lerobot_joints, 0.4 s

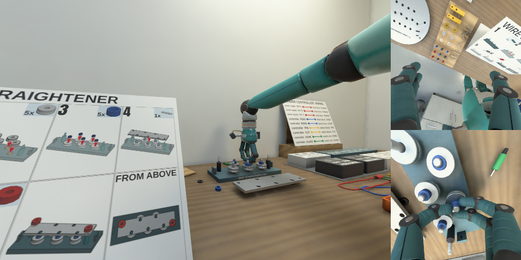R joints 87 94 -93 70 110 -73 31, 444 -607 40, 0 -1 -100, 77 -63 1, 5, tips 0 -14 130, 12 14 131, -12 4 129. L joints 132 69 -84 71 -65 115 -55, 487 283 377, 0 0 -100, 0 -100 0, 126, tips 0 75 145, 12 -74 147, -12 -74 147. Torso joints 463. Base. Head -41 2. Camera 175 -60 201, 75 -66 -4, -66 -75 0
{"right_j1.pos": 86.5, "right_j2.pos": 94.1, "right_j3.pos": -92.7, "right_j4.pos": 70.1, "right_j5.pos": 109.7, "right_j6.pos": -73.2, "right_j7.pos": 30.9, "right_grip.pos": 4, "right_thumb_x.pos": 0.0, "right_thumb_y.pos": -13.6, "right_thumb_z.pos": 129.6, "right_index_x.pos": 11.5, "right_index_y.pos": 13.7, "right_index_z.pos": 131.0, "right_middle_x.pos": -11.5, "right_middle_y.pos": 4.1, "right_middle_z.pos": 129.4, "left_j1.pos": 131.5, "left_j2.pos": 68.8, "left_j3.pos": -83.6, "left_j4.pos": 70.8, "left_j5.pos": -64.8, "left_j6.pos": 114.5, "left_j7.pos": -55.2, "left_grip.pos": 100, "left_thumb_x.pos": 0.0, "left_thumb_y.pos": 75.1, "left_thumb_z.pos": 145.4, "left_index_x.pos": 11.5, "left_index_y.pos": -74.1, "left_index_z.pos": 146.5, "left_middle_x.pos": -11.5, "left_middle_y.pos": -74.1, "left_middle_z.pos": 146.5, "t1.pos": 463.2, "forward.pos": 0.0, "left.pos": 0.0, "turn_left.pos": 0.0, "pan.pos": -41.3, "tilt.pos": 2.1}

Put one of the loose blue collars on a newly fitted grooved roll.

{"right_j1.pos": 86.4, "right_j2.pos": 94.0, "right_j3.pos": -92.8, "right_j4.pos": 70.0, "right_j5.pos": 109.7, "right_j6.pos": -73.1, "right_j7.pos": 30.9, "right_grip.pos": 13, "right_thumb_x.pos": 0.0, "right_thumb_y.pos": -19.8, "right_thumb_z.pos": 129.7, "right_index_x.pos": 11.5, "right_index_y.pos": 19.9, "right_index_z.pos": 130.9, "right_middle_x.pos": -11.5, "right_middle_y.pos": 12.1, "right_middle_z.pos": 129.4, "left_j1.pos": 131.5, "left_j2.pos": 68.7, "left_j3.pos": -83.6, "left_j4.pos": 70.7, "left_j5.pos": -64.8, "left_j6.pos": 114.5, "left_j7.pos": -55.2, "left_grip.pos": 100, "left_thumb_x.pos": 0.0, "left_thumb_y.pos": 75.1, "left_thumb_z.pos": 145.4, "left_index_x.pos": 11.5, "left_index_y.pos": -74.1, "left_index_z.pos": 146.5, "left_middle_x.pos": -11.5, "left_middle_y.pos": -74.1, "left_middle_z.pos": 146.5, "t1.pos": 463.2, "forward.pos": 0.0, "left.pos": -0.1, "turn_left.pos": 0.0, "pan.pos": -41.2, "tilt.pos": 2.1}
